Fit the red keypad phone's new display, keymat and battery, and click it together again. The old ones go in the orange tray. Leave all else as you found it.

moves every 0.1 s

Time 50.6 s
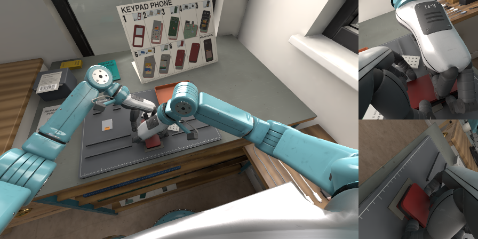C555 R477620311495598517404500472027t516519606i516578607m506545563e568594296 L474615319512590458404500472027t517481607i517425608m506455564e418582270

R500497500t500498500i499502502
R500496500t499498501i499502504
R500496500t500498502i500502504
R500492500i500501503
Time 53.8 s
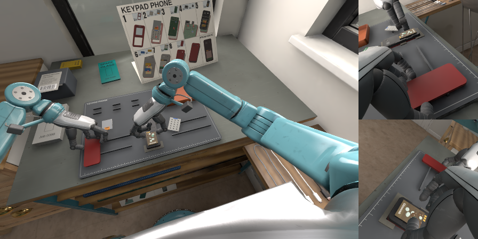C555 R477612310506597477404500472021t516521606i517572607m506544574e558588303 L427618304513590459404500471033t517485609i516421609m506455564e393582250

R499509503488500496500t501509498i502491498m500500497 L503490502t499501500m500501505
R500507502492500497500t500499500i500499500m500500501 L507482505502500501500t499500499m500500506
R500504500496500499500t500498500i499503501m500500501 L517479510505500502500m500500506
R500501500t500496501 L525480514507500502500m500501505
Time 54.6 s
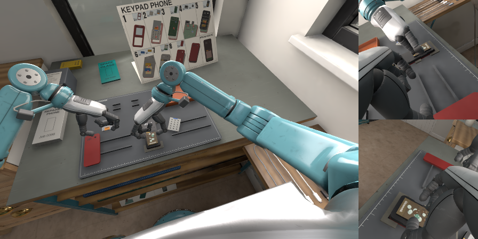C555 R477614310509594467404500472020t517522606i517572607m506543574e555588303 L439608311510594468404500471032t516485609i516420609m506456574e396580255

hold
hold
hold
R500504500
R500508501
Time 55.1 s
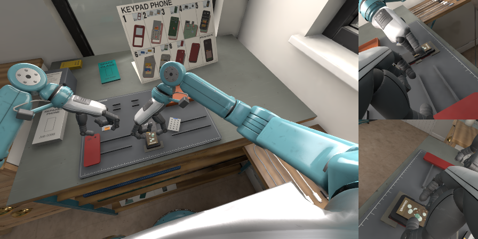C555 R477615310509594467404500472020t517522606i517572607m506543574e555588303 L439608311510594468404500471032t516485609i516420609m506456574e396580255

R500508500
R500505500
R500503500
hold
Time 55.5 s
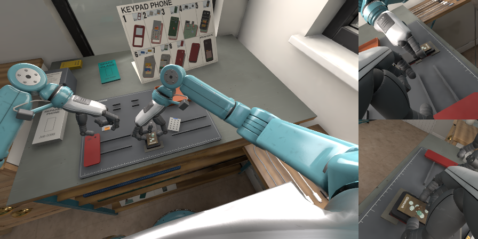C555 R477617311509594467404500472020t517522606i517572607m506543574e555588302 L439608311510594468404500471032t516485609i516420609m506456574e396580255

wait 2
Rt500505500i500495500
hold
Ri501495500
Rt500498500i500499500
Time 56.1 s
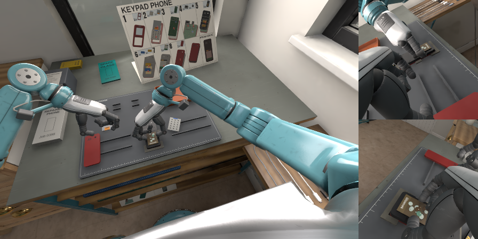C555 R477617311509594467404500472017t517524606i517569608m506543574e555588302 L439608311510594468404500471032t516485609i516420609m506456574e396580255

Rt500501499i500497499m500500499
Rt500503499i501495498m500500497
Rt500502499i501496498
Rt500504499i501495498m500500497
Ri501494498m500500497
R501500500t500505499m500500497
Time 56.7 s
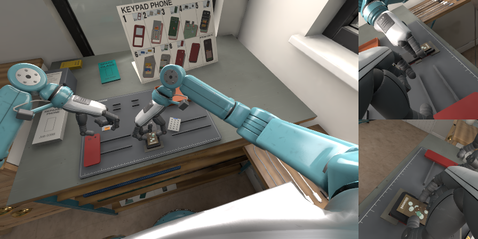C555 R477617311509594467404500472017t517525606i517569608m506543570e555588302 L439608311510594468404500471032t516485609i516420609m506456574e396580255

Ri501493498m500500497
Rm500500497
Rm500500497
hold
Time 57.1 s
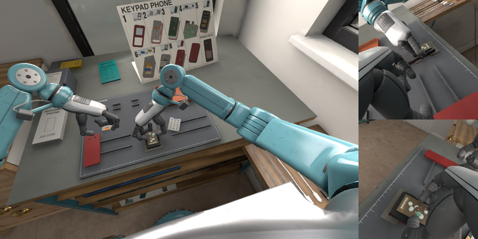C555 R477617311509594467404500472016t517525607i517569608m506544566e555588302 L439608311510594468404500471032t516485609i516420609m506456574e396580255

Rm500501497
hold
hold
R501497500
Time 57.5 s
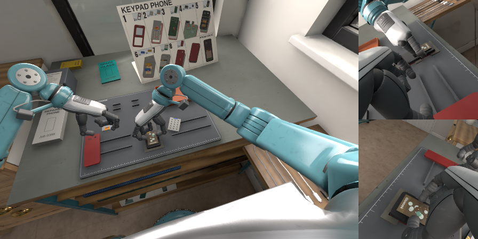C555 R477617311510594467404500472017t517525607i517569608m506545563e555588302 L439608311510594468404500471032t516485609i516420609m506456574e396580255

R501493501
R502485505500501500500
R504481510500503500500
R509485524500507500500
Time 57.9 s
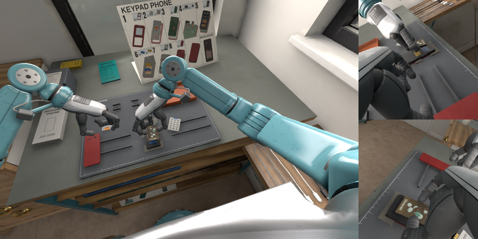C555 R478611314509594467403500475017t517524607i517568608m506545563e555586304 L439608311510594468404500471032t516485609i516420609m506456574e396580255

R514492538500510500500
R517497546500512500500
R517499548500514500500
R517500547500514500500
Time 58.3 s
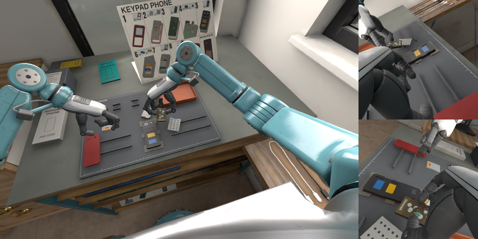C555 R485610333502594465400500493017t517524607i517568608m506545563e559582307 L439608311510594468404500471032t516485609i516420609m506456574e396580255

R518500548500514500500
R518500548500514500500
R518500547501513500500
R517500545501513500500
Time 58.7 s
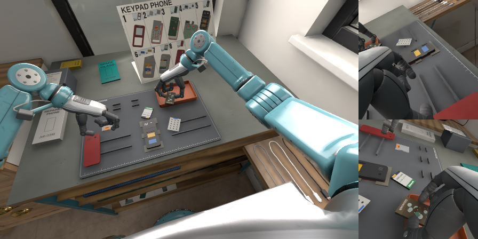C555 R493610353495594465401500513017t517524607i517568608m506545563e559576311 L439608311510594468404500471032t516485609i516420609m506456574e396580255

R515501541501512500500
R510505530501508500500
R506508518501505499500
R503506508
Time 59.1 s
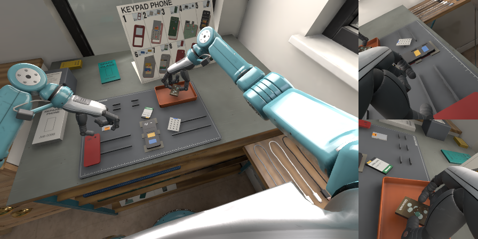C555 R497612364492594466403500524017t517524607i517568608m506545563e556570314 L439608311510594468404500471032t516485609i516420609m506456574e396580255

hold
Rt501506498
hold
hold
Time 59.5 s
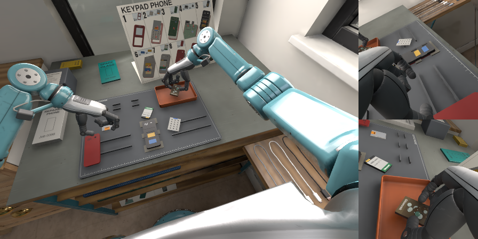C555 R497612364492594467403500524017t517524607i517568608m506545563e556570314 L439608311510594468404500471032t516485609i516420609m506456574e396580255

R498510499
R497519499
R496519499
R497513499
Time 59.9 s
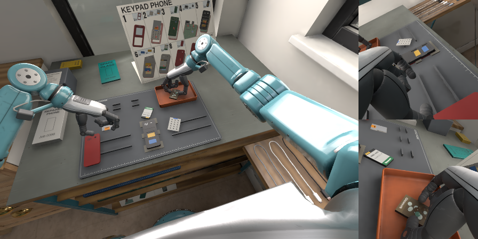C555 R495618364492594467403500524017t518524607i517568608m506545563e554571313 L439608311510594468404500471032t516485609i516420609m506456574e396580255

R499507499
hold
L500501501
hold
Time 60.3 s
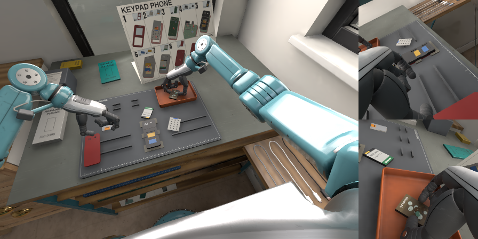C555 R495618364492594467403500524017t518524607i517568607m506545563e554572314 L439608311510594468404500471032t516485609i516420609m506456574e396580256

hold
R500500500500500500500
hold
Rt499507497i501495499
hold
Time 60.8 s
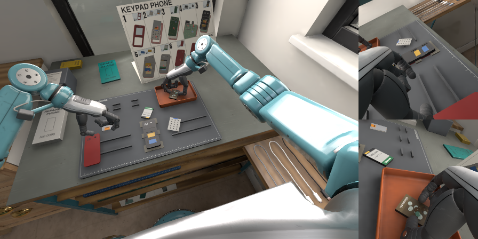C555 R495618364492594467403500524017t518524607i517568608m506545563e554572313 L439608311510594468404500471032t516485609i516420609m506456574e396580255

R500500500
hold
hold
hold
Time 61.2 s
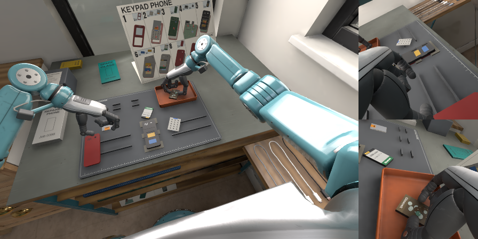C555 R495618364492594467403500524017t517524607i518569608m506545563e554572313 L439608311510594468404500471032t516485609i516420609m506456574e396580255

Rt500504498i500496498 L509502505
Rt500501500i500499500 L519504510
Rt500499500i500501500 L530506516
Rt500498500 L537508520
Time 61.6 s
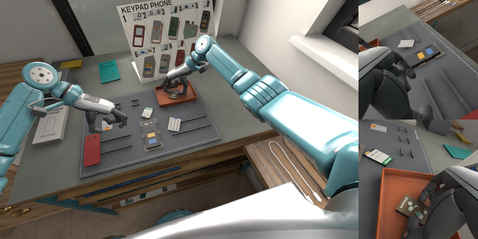C555 R495618364492594467403500524017t517524607i518569608m506545563e554572313 L446609315510594468404500471032t516485609i516420609m506456574e400581260

Rt500497500i500503500 L544507519
R500499500i500503500 L546505516
R500491499m500499503 L545503511
R501483496501499500500i499501500m500500506 L541503507
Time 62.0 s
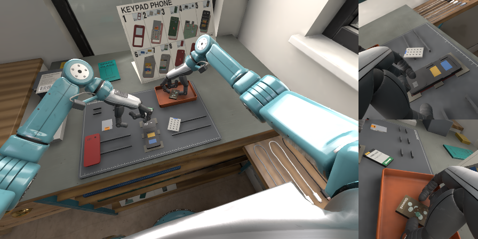C555 R495617364492594467403500524022t517521607i518572608m506544564e555572313 L465612321510594468404500472032t516485609i516420609m506456574e412581268

R503480485504495499500t499500500m500500506 L529508504
R505482472508491498500m500500506 L516512502
R506489464511489498500m500499505 L506509500
R506496461512488499500 L501503500
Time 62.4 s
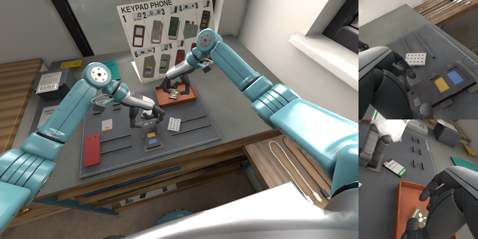C555 R497610354497597477401500513021t516521607i517572608m506544572e565578310 L473615322510594468404500472032t516485609i516420609m506456574e418582269

R506500460512487499500m500500502
R507500459512487500500
R507500460512487500500i500500499
R507500460512487501500
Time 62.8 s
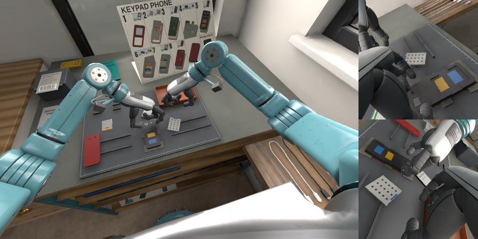C555 R500610338500600496400500495021t516521607i517572608m506543574e577584303 L473615322510594468404500471032t516485609i516420609m506456574e418582269

R507501461512488502500
R505501461512488502500
R498500462511488502500
R486500464510489502500
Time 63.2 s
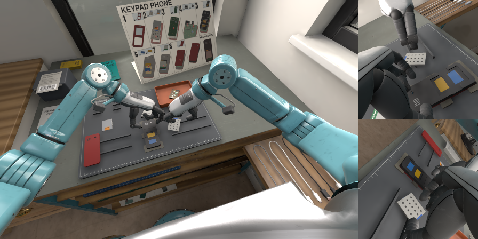C555 R501610322497599514403500478021t516521607i517572607m506543574e585588296 L473615322510594468404500471032t516485609i516420609m506456574e418582269

R470501475506493502500
R456501486
R451501492
R455503493
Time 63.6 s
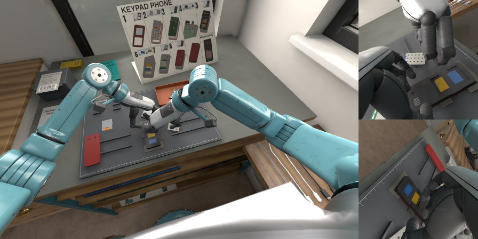C555 R485610315494598519404500472021t516521607i517572607m506543574e573591298 L473615322510594468404500471032t516485609i516420609m506456574e418582269

R469509495
R484513498
R494510499
hold
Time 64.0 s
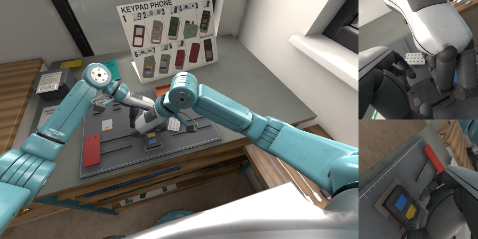C555 R476614313494598519404500472021t516521607i517572607m506544574e565593298 L473615322510594468404500472032t516485609i516420609m506456574e418582269

hold
hold
Rt500497500i500503500 L500501500
R500502501t499493502i499507502 L500503499
R500505502 L500505499
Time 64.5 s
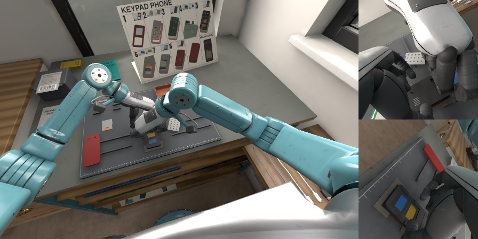C555 R476615313494598519404500472026t516518607i516575608m506544574e565593298 L473616322510594468404500471032t516485609i516420609m506456574e418582269

R500506502 L500506499
R500506502 L500506499
R500505501 L501504499
L500502499
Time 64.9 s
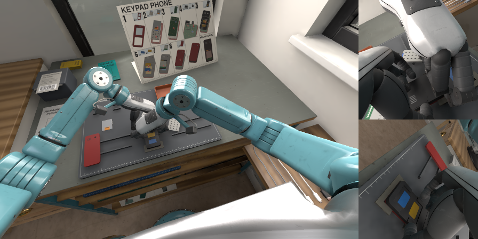C555 R476617314494598519404500472032t515514609i516579609m506544574e565593297 L473618322510594468404500472032t516485609i516420609m506456574e418583268

R500501500 L500501500
R500502500 L500503500
R500504500 L500504500
R500504500 L500504500
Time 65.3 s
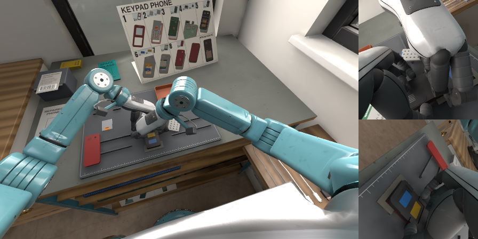C555 R476618314494598519404500472032t515514609i516579609m506544574e566594297 L473619322510594468404500472032t516485609i516420609m506456574e418584268

R500504500 L500504500
R500504500 L500504500
R500499500 L500500500
hold
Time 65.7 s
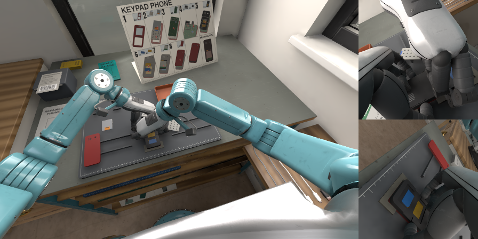C555 R476619314494598519404500472032t515514609i516579609m506544574e566594297 L473619322510594468404500471032t516486608i516420609m506456574e418584268

Lt499501501
hold
hold
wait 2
Rt501502498i501498498 L500501500t500498498i500503498
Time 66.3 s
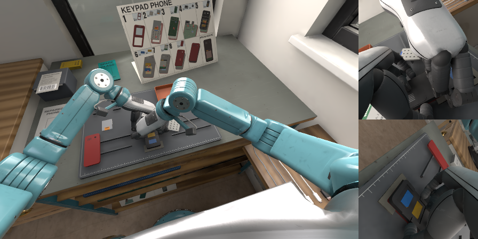C555 R476618314494598519404500472032t515514609i516579609m506544574e566594297 L473619322510594468404500471032t516486609i516420609m506456574e418584268

R500501500t501504498i501495498 L500502500t500495498i500505498
Rt501504498 L500502500
Rt500504499i499501500 Lt501496499i500499500
Rt500504499i500495498 Lt500494499i501507498m500500499
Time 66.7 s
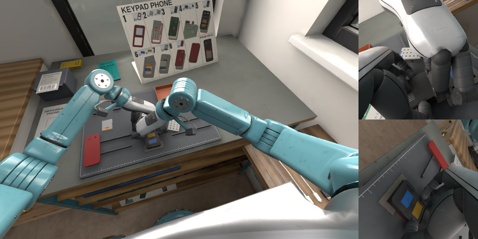C555 R476619314494598519404500472027t516518607i516577608m506544574e566594297 L473620322510594468404500472028t516482607i516422608m506456574e418584268

Rt500503500i501495499m500500498 Lt501486497i502515495m500500497
Lt502480495i504521492
Rm500500498 Lm500500497
Lt502480494i504521492m500500497
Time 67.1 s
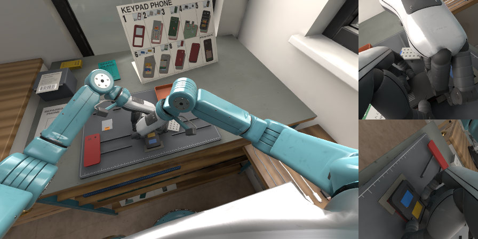C555 R476618314494598519404500472026t516519607i516576607m506544572e566594297 L473620322510594468404500471026t516481607i517424607m506456571e418584268

Rm500500499 Lm500500497
L500503499t501480493m500500497
Rt500503499 L500505499
L500507499m500500497
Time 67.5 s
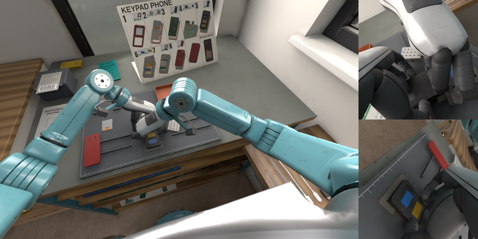C555 R476619314494598519404500472026t516519607i516576608m506544571e566594297 L473620322510594468404500471026t517481607i518424608m506456567e418584268

L499509499
L499511498m500500497
L499513498
hold
Lt500480494m500499498
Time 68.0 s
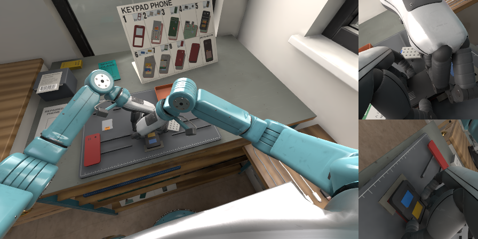C555 R476619314494598519404500472026t516519607i516576607m506544571e566594297 L473620323510595469404501472026t518481606i518424608m506456564e418584269

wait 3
Rm500500499
R500500501
R500499501
R500498501
R500497501
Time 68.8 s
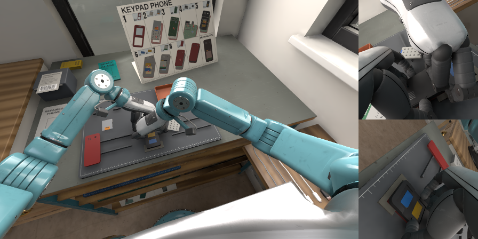C555 R476618314494598519404500472026t516519607i516576608m506544570e566594297 L473620323510595469404501472026t518481606i518424608m506455563e418584269

R500497501
R500497501t501504499i500494498
R500497502t501505499m500500499
R500498502t501505499i501494498
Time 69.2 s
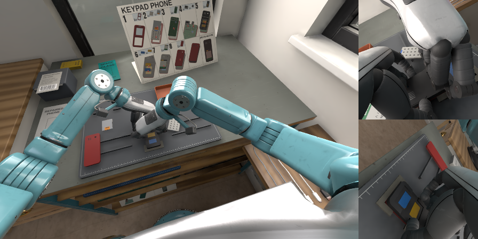C555 R476617314494598519404500472021t517522606i517572606m506544570e565593298 L473620323510595469404501472026t518481606i518424608m506455563e418584269

R500499501t500505499i500496499m500500499
Rt500497501i500500502m500500505
R500500501t500498500i500499501m500500505
Rt500498501i499502502
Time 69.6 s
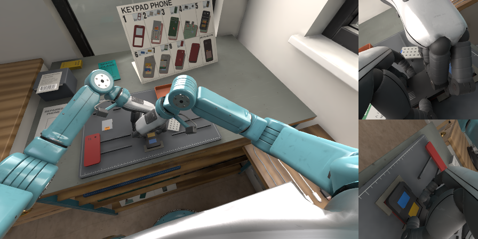C555 R476617314494598519404500472019t517523606i517570607m506543573e565593298 L473620323510595469404501472026t518481606i518424608m506455563e418584269

L500501501500500500500
Ri500501500
hold
hold
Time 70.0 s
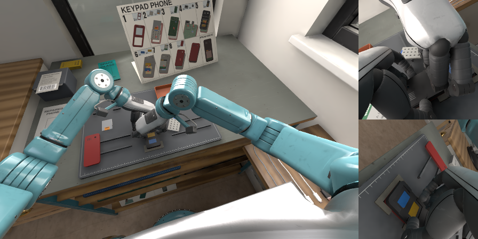C555 R476616314494598519404500472019t517523606i517570607m506544574e565593297 L473620322510595469404501472026t518481607i518424608m506455562e418584268

hold
L500500500500500500500
hold
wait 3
Rt499495500i499506500 Lt500489497i500511497
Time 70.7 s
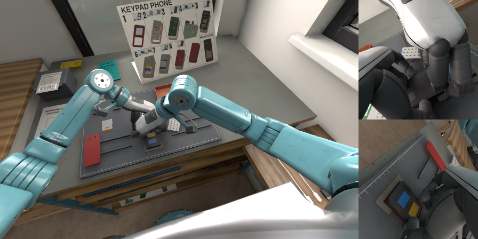C555 R476616314494598519404500472019t517523606i517571607m506544574e565593297 L473620322509595469404500472026t518481607i518424608m506455562e418584268

Rt498490504i498511504 Lt500500499i500501500
Rt499491504 Lt499501500i500499500
Ri499505503 Lt500502501i501499500
Lt499502501i500498500
Lt500503502i500498502
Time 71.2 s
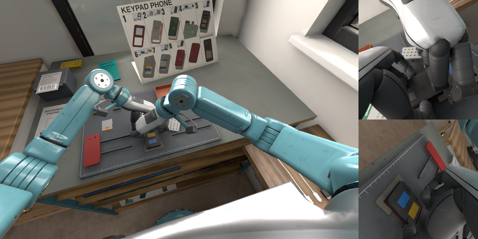C555 R476617314494598519404500472034t515513610i515581611m506544574e565593297 L473620322510595469404501472029t518483607i518421608m506455562e418584268

Lt499505504i499496505
Lt499505505i500498504
Lt499505504
Lt499505503i500498501
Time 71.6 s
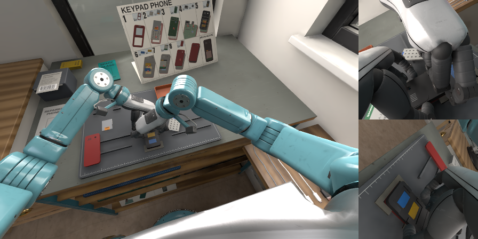C555 R476617314494598519404500472034t516513610i515581612m506544574e565593297 L473619323510595470404501472033t518485611i518419612m506455562e418583269

hold
L499505499t498506502
hold
Li500500499
Lt498506502
L499505498499500499500
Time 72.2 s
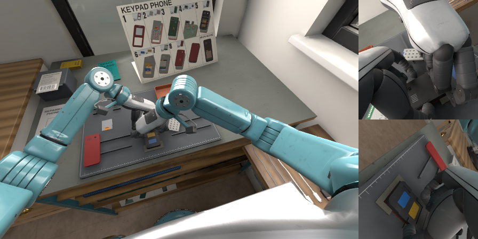C555 R476617314494598519404500472034t516513610i515581612m506544574e565593297 L473619323509595469404500472034t518486612i518418612m506455562e418583269

R499498500 L499505497t498507502
R499495500 L499504497499499500500
R500494500 L499504497499499500500t498507501
R500496501
